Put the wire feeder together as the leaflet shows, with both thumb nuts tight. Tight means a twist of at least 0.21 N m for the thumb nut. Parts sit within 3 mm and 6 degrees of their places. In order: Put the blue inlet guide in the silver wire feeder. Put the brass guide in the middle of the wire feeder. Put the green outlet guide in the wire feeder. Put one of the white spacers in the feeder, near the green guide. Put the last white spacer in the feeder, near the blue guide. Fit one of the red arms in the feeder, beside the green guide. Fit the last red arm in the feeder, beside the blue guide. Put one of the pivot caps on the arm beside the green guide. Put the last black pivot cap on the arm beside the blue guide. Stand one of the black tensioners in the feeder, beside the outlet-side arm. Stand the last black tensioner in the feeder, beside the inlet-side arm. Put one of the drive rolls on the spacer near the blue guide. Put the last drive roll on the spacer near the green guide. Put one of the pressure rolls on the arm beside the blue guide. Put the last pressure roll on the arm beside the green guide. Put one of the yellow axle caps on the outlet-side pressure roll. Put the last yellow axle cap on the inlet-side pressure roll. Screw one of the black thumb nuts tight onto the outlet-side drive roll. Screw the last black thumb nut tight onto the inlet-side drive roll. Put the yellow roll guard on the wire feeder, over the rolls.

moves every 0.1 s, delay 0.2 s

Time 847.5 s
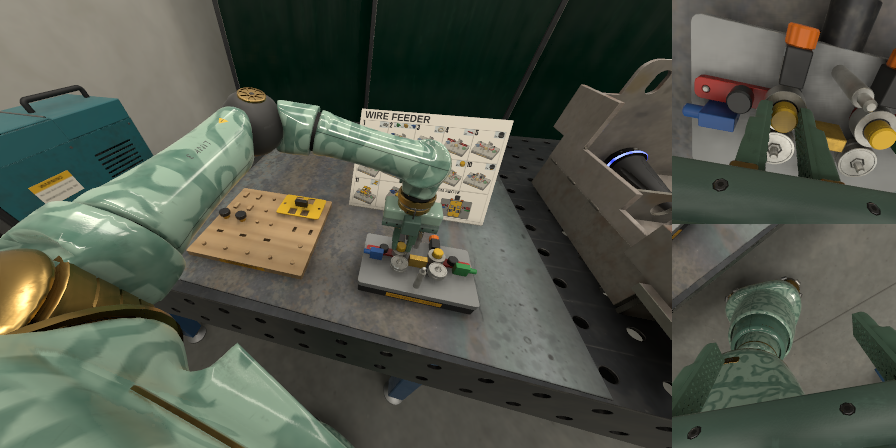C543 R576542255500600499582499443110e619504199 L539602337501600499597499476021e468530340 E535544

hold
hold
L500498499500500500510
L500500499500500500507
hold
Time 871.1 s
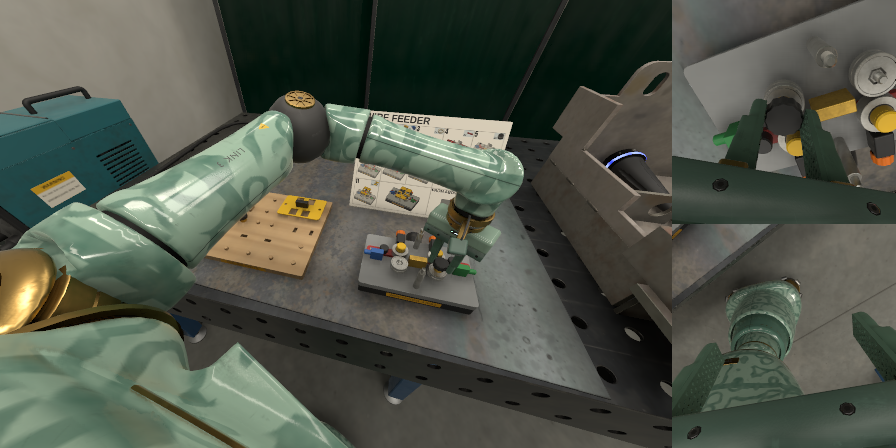C543 R576543255500600499582499443110e619505200 L557599323500600500439500579030e486530333 E535544

L500500500500558500500
L500500500500558500500
L500500500500558500500
L500500500500558500500
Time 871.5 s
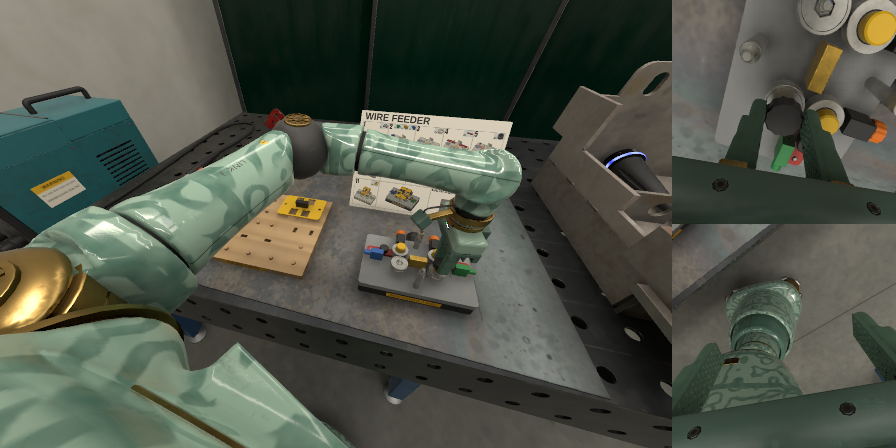C543 R576543255500600499582499443110e619505200 L557599323500600500523500597030e485537334 E535544

L500500500500558500500
L500500500500557500500
L500500500500557500500
L500500500500558500500
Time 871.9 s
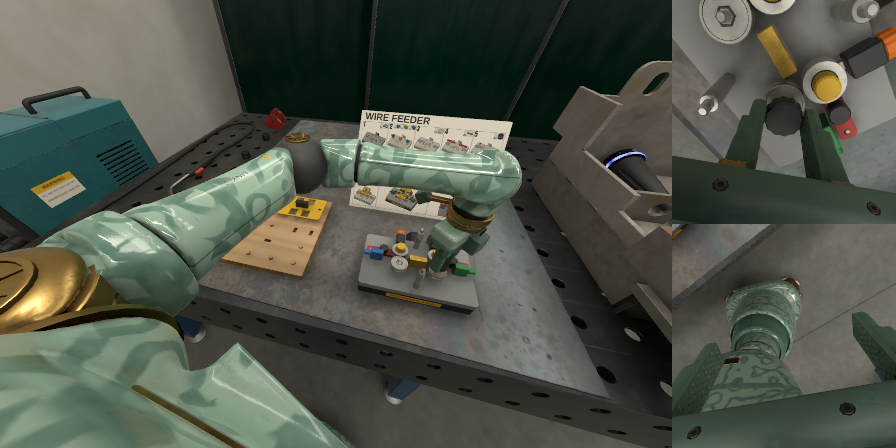C543 R576543255500600499582499443110e619505200 L557599323500600500590500544030e485544334 E535544

L500500500500558500500
L500500500500558500500
L499500500500558500500
L499501500500558500500
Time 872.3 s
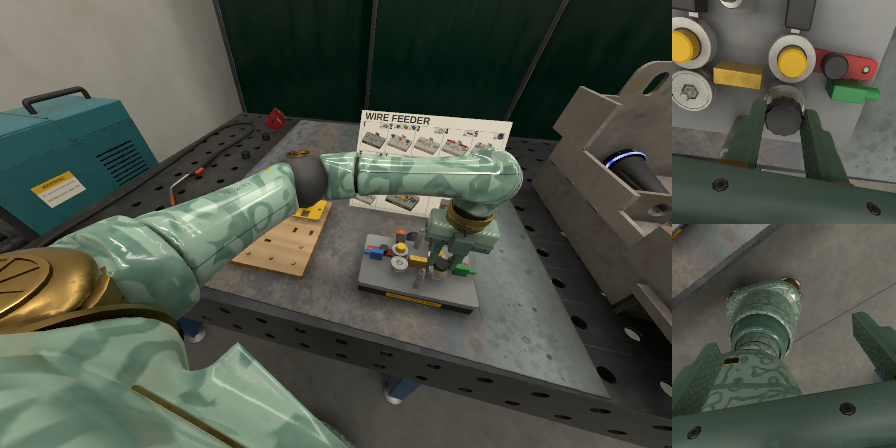C543 R576543255500600499582499443110e619505200 L557599323500600500591499459030e485551333 E535544

L499501500500558500500
L499501500500558500500
L499501500500558500500
L499501500500557500500
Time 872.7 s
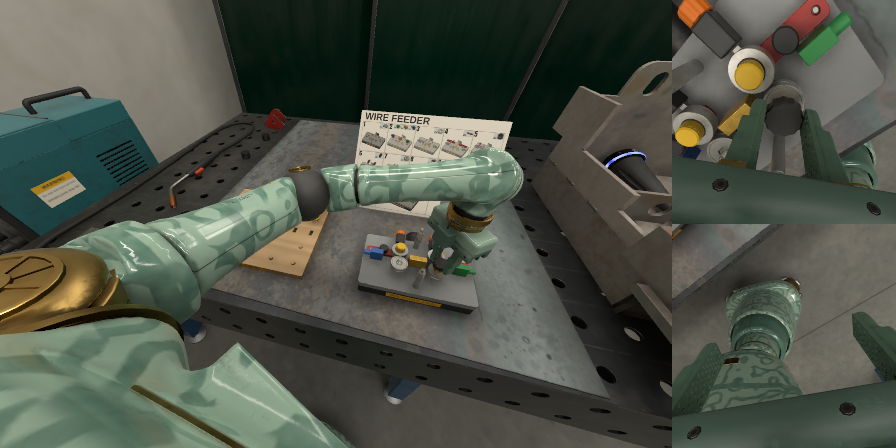C543 R576543255500600499582499443110e619505200 L557599323500600500525499403030e486557331 E535544

L499501500500557500500e504517492
L499501501500545500500
L499501501500522500500
hold
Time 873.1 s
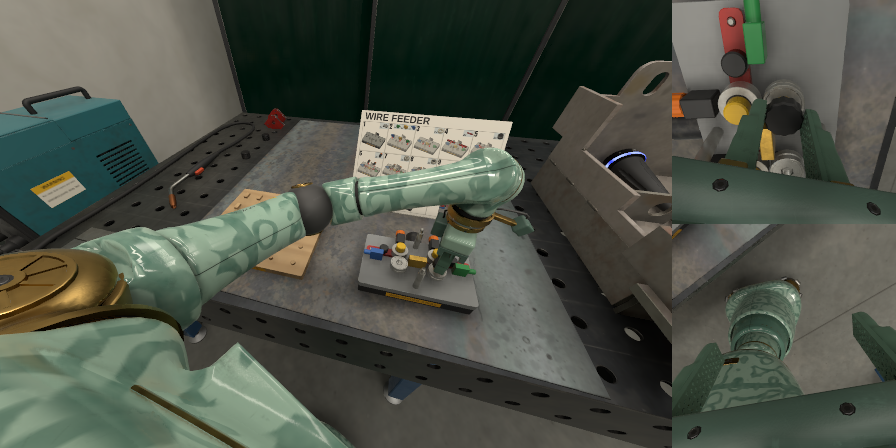C543 R576543255500600499582499443110e619505200 L557599323500600499444500417030e487563329 E535544

hold
L499501501500499500510
hold
hold
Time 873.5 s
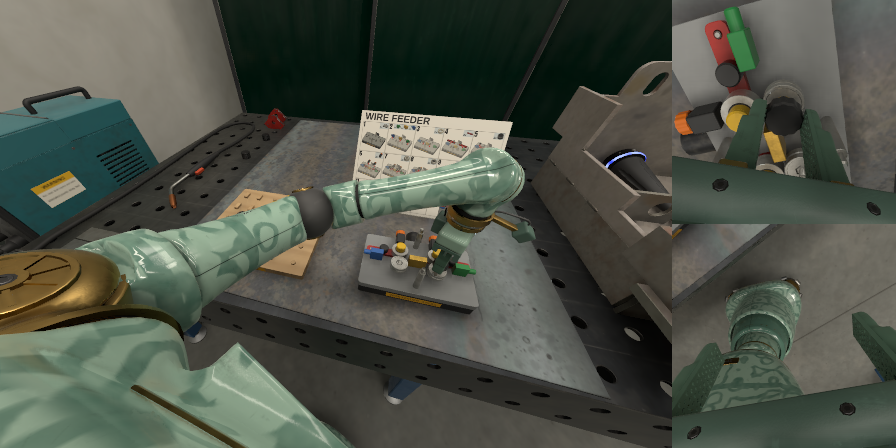C543 R576543255500600499582499443110e619505200 L557599323500600499435500424030e487565328 E535544

L500499499
L500499499500496500500
L500499499500475500500
L499499499500453500500
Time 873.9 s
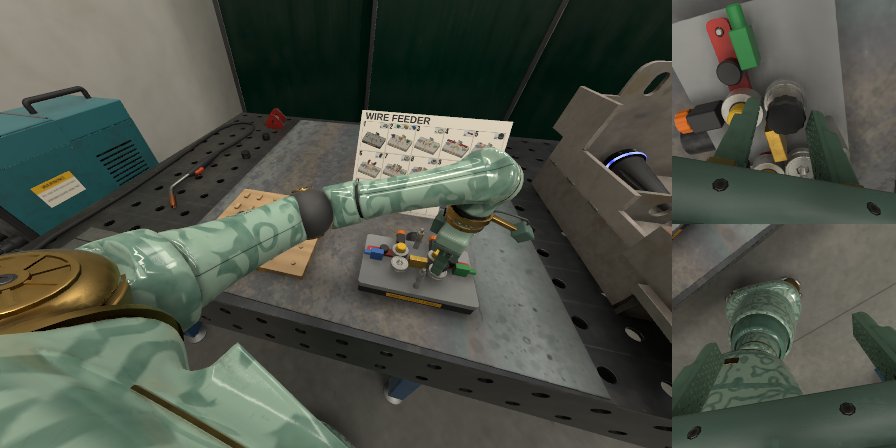C543 R576543255500600499582499443110e619505200 L557600323500600499435500424040e487565328 E535544

L499499499500444500500
L500500500500443500500e498488506
L500499500500442500500
L500499500500442500500
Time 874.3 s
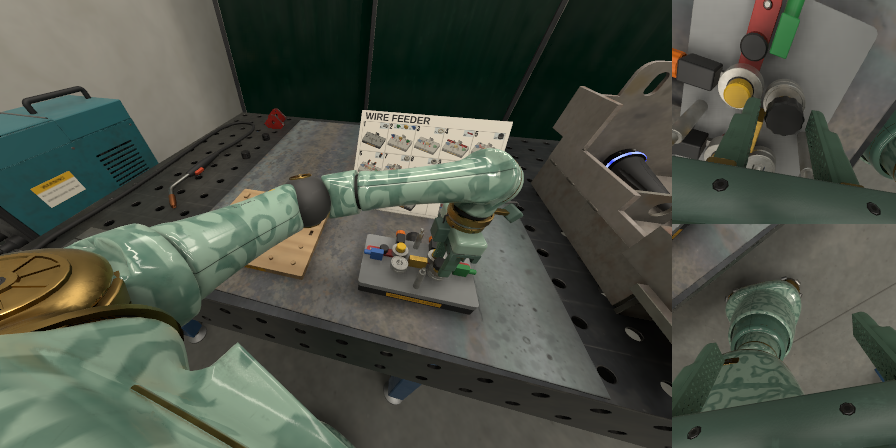C543 R576543255500600499582499443110e619505200 L557600323500600500499500400040e486560330 E535544

L500499500500442500500
L499499499500442500500
L499499499500443500500
L500499500500443500500
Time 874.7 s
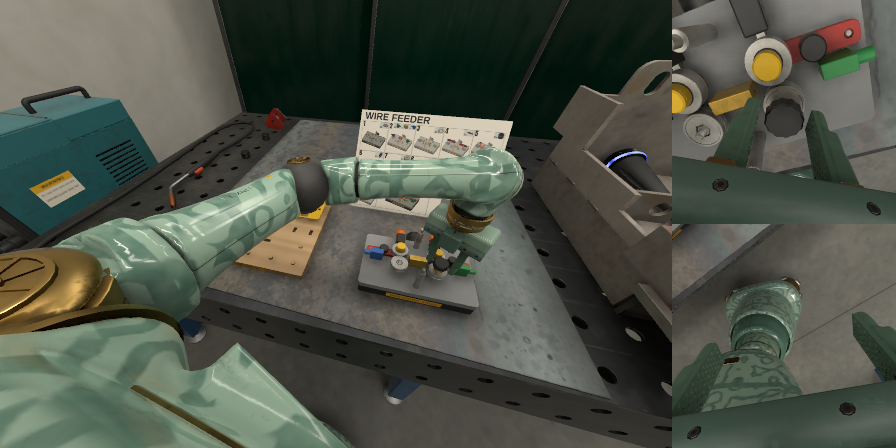C543 R576542255500600499582499443110e619505200 L557599323500600499577500437040e486553332 E535544

L500499500500442500500e500488501
L500499500500442500500
L499499499500442500500
L499500499500442500500
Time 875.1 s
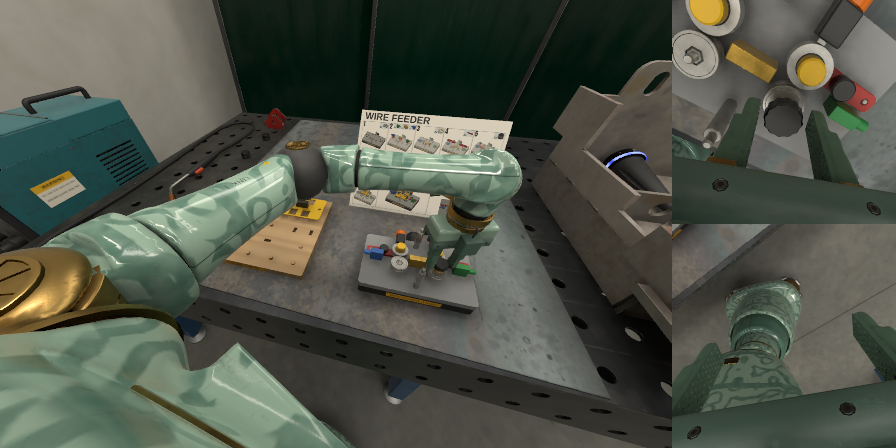C543 R576543255500600499582499443110e619505200 L557600323500600499598500520040e485547334 E535544

L500499500500443500500
L500499500500443500500
L500499499500442500500
L499499499500442500500
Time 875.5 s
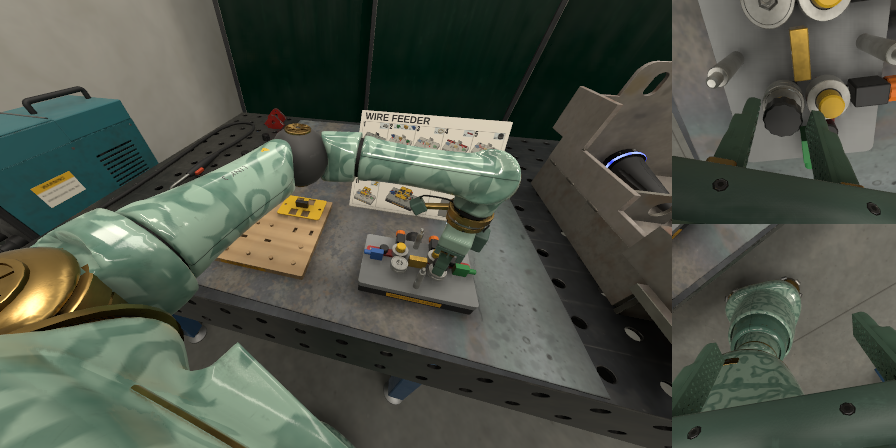C543 R576543255500600499582499443110e619505200 L557600323500600500556500583040e485541334 E535544

L499499500500442500500
L500499499500443500500
L500499499500443500500
L500499500500442500500
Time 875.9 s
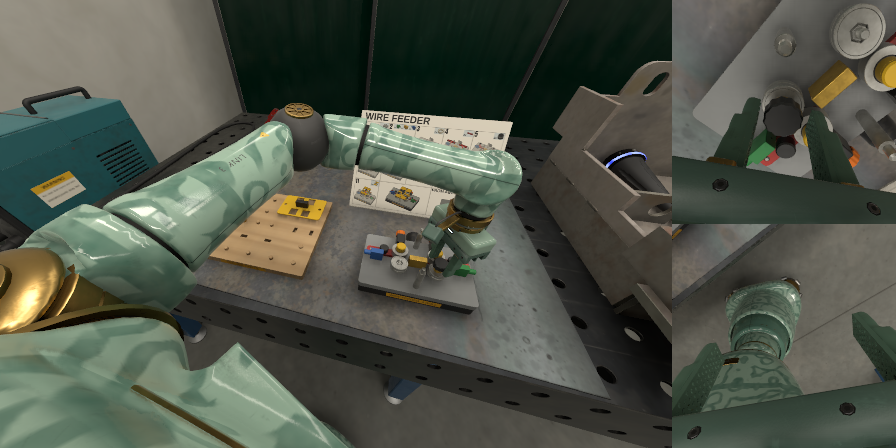C543 R576543255500600499582499443110e619505200 L557600323500600500461500592040e486534334 E535544

L500499500500442499500
L499499499500442499500
L499499499500443500500
L500499500500447500494
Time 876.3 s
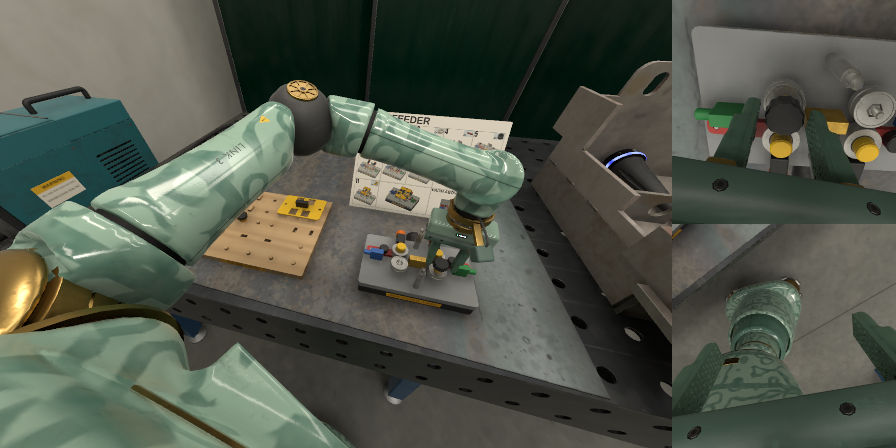C543 R576543255500600499582499443110e619505200 L557600323500600500404500528040e487526332 E535544

L500499500500467500500
L500499500500488500494
hold
L500500500500501500494
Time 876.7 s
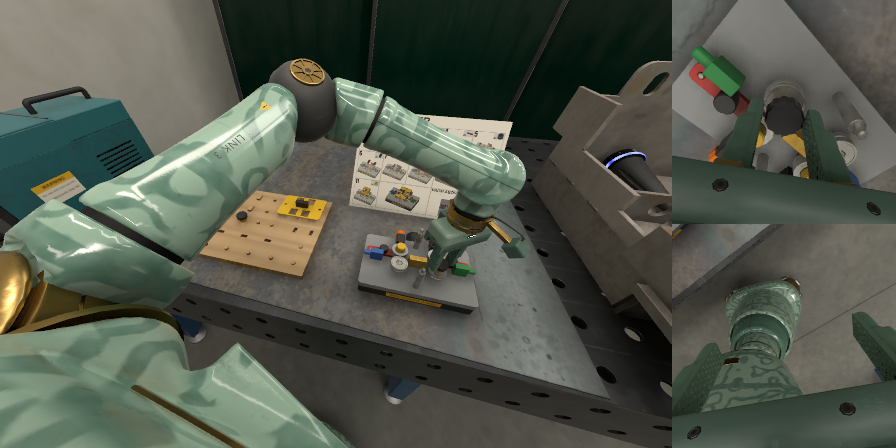C543 R576543255500600499582499443110e619505200 L557600323500600500406500467031e489520330 E535544

hold
L500500500500504500500
L500500500500525500500
L500500500500547500500
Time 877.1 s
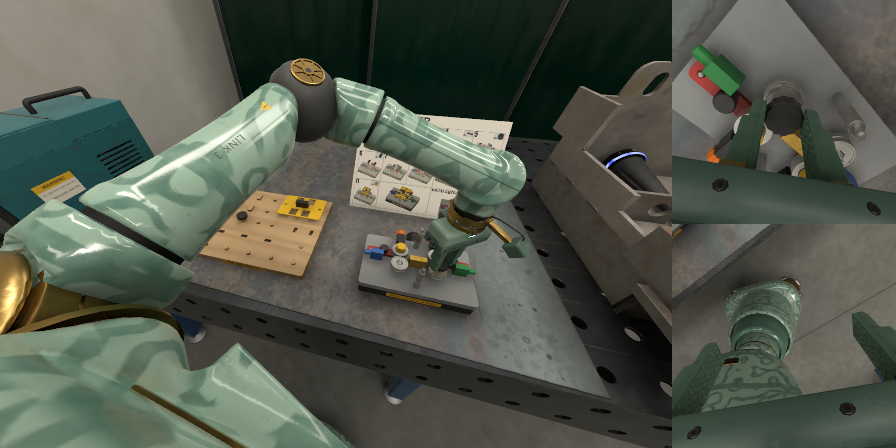C543 R576543255500600499582499443110e619505200 L557600323500600500406500467030e489520330 E535544

L500500500500556500500
L500500500499558500500
L500500500499558500500
L500500500500558500500
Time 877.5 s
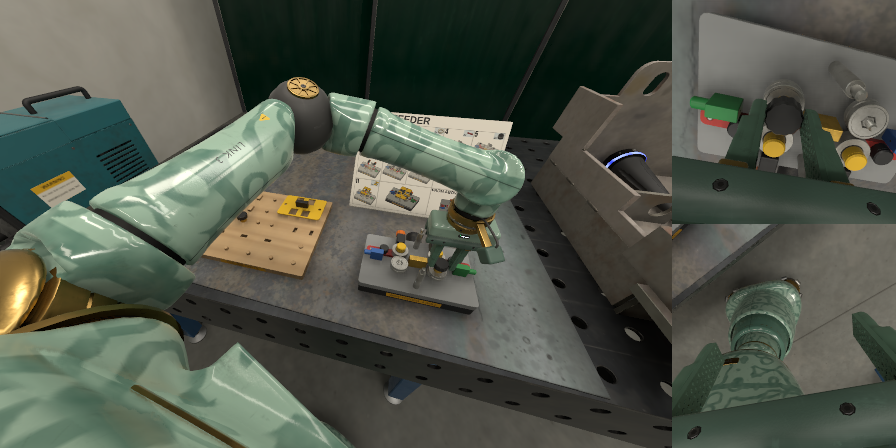C543 R576543255500600499582499443110e619505200 L557600323500600500406500534030e488525332 E535544

L500500500500558500500
L500500500500558500500
L500500500500558500500
L500500500500558500500
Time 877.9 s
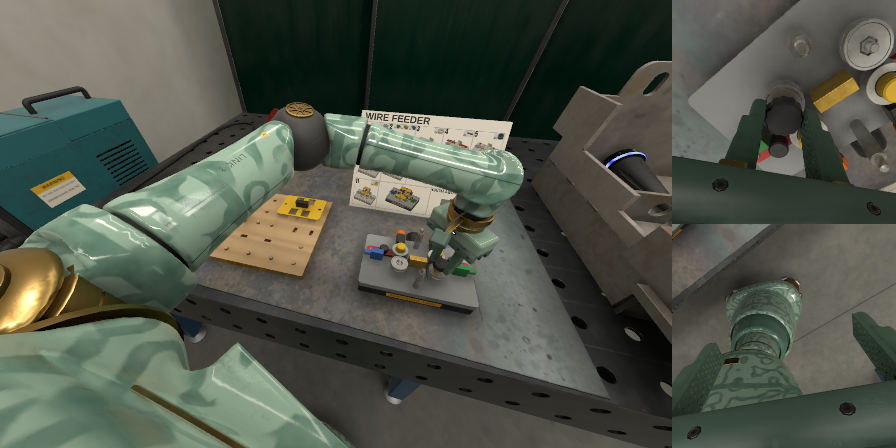C543 R576543255500600499582499443110e619505200 L557600323500600500467500595030e486533334 E535544

L500500500500558500500
L500500500499558500500
L500500500499558500500
L500500500500558500500
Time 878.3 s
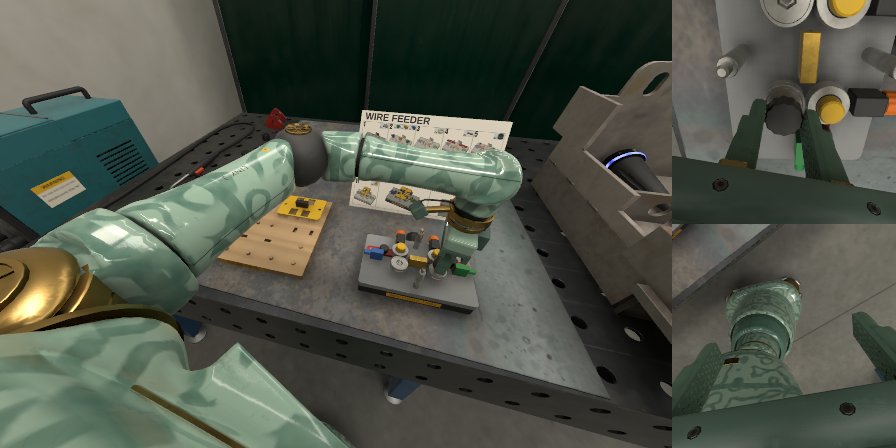C543 R576543255500600499582499443110e619505200 L557600323500600500553500585030e485541334 E535544

L500500500500558500500
L500500500500558500500
L500500500500558500500
L500501500500558500500
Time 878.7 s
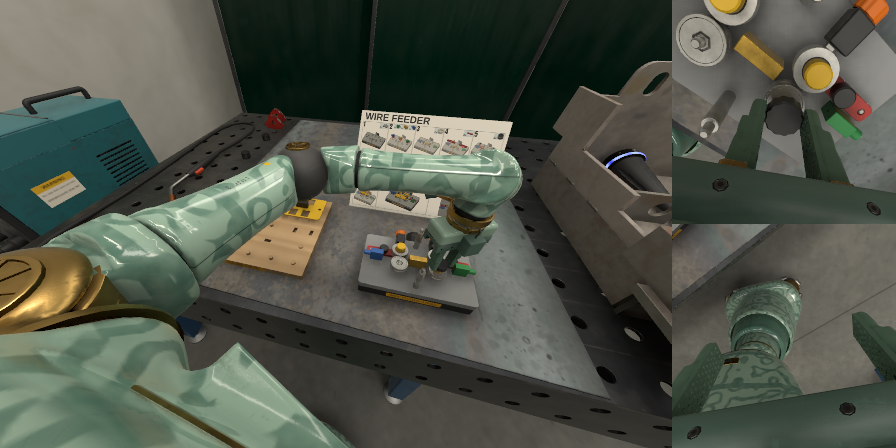C543 R576543255500600499582499443110e619505200 L557600323500600500599500512030e485547334 E535544

L500501500500558500500
L500501500500558500500
L500501500500557500500
L500501500500557500500
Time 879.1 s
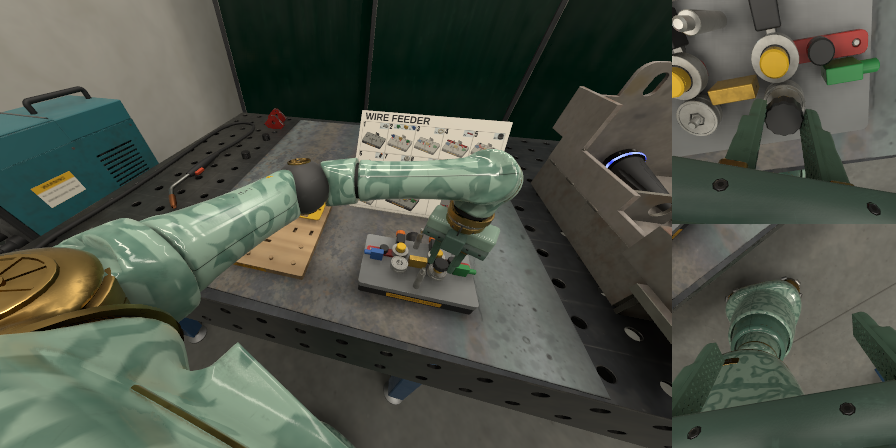C543 R576543255500600499582499443110e619505200 L557600323500600500572500431030e486554332 E535544

L500501500500558500500
L500501500500558500500
L500501500500558500500
L500501501500554500500
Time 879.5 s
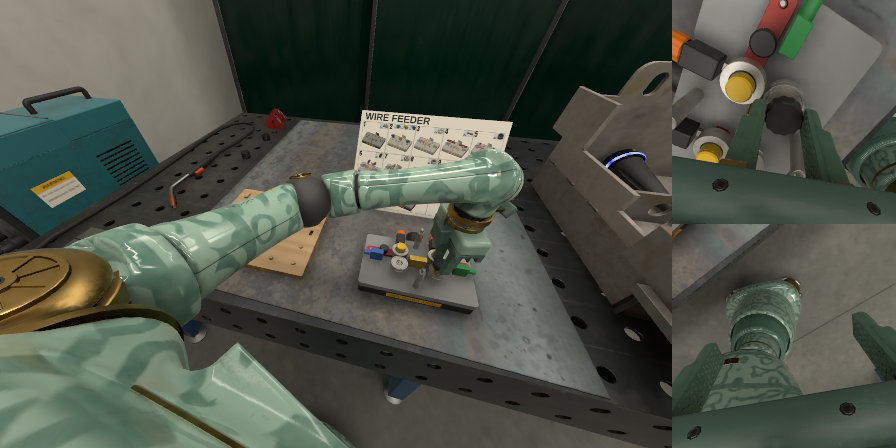C543 R576543255500600499582499443110e619505200 L557600323500600500493500400030e486560330 E535544

L500501501500533500500
L500501501500511500500
hold
hold
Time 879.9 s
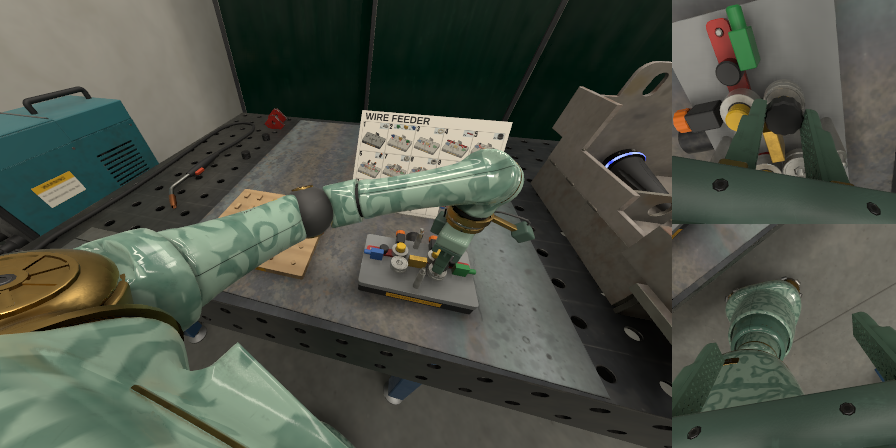C543 R576543255500600499582499443110e619505200 L557600323500600500436500424030e487564328 E535544

L500501501500500500510
hold
hold
hold
L499499498500496500500
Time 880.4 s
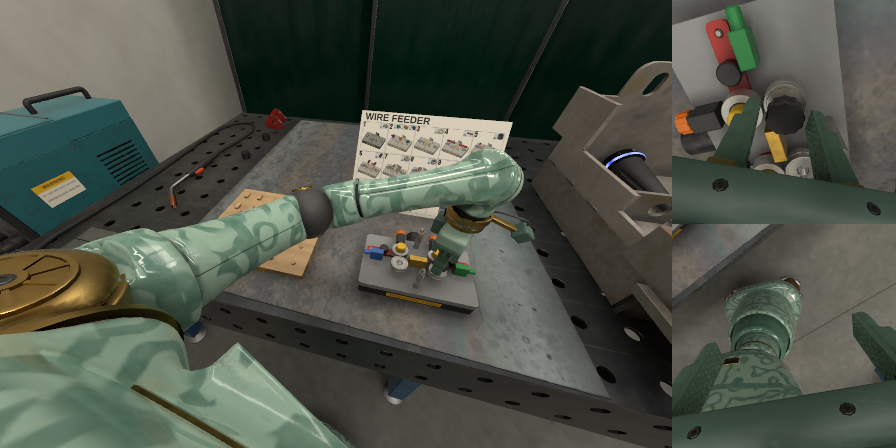C543 R576543255500600499582499443110e619505200 L557600323500600500435500424040e487564328 E535544

L499499498500476500500e499496503
L500499499500456500500
L500499500500447500500
L499499500500445500500
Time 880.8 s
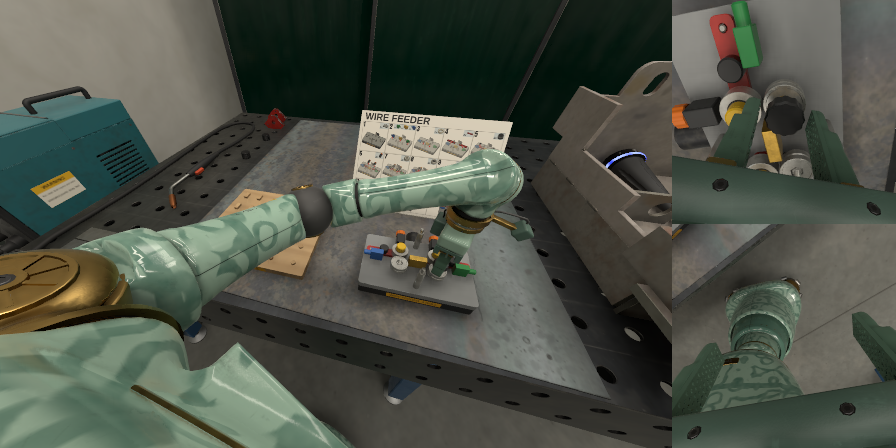C543 R576543255500600499582499443110e619505200 L557600323500600500448500415040e487564328 E535544

L499499500500445500500
L500499500500446500500e498489504
L500499500500446499500
L500500499500445500500
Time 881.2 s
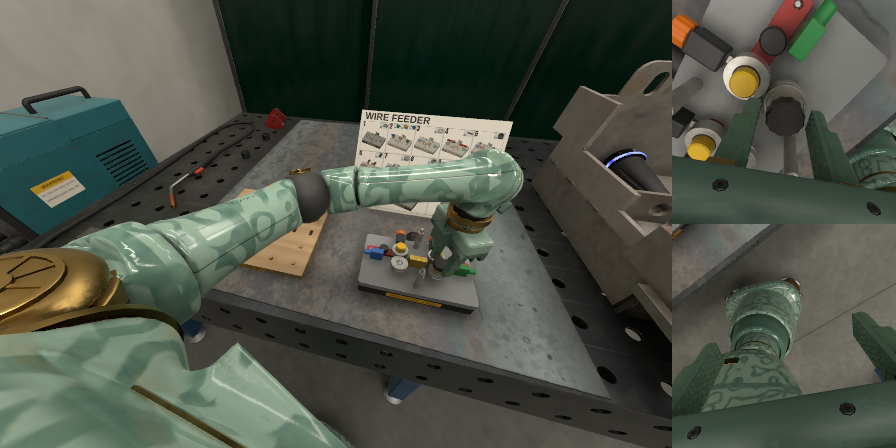C543 R576542255500600499582499443110e619505200 L557600323500600500527500404040e486557331 E535544

L499499499500445500500
L499499500500446500500
L500499500500446500500
L500499499500445500500
